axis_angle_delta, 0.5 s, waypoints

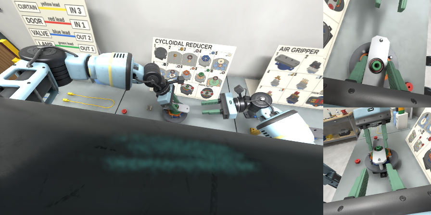R 400 -139 968, -5 94 -34, 100 6 0, 40. L 402 -7 950, -1 -53 -85, -100 2 0, 43. Base. Camera 77 11 1429, 53 9 -84, 17 -99 0

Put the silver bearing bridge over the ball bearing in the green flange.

right position: 0.0 0.0 0.0
left position: 0.0 0.1 -0.9; gripper: 3.3
base: 0.0 0.0 0.0
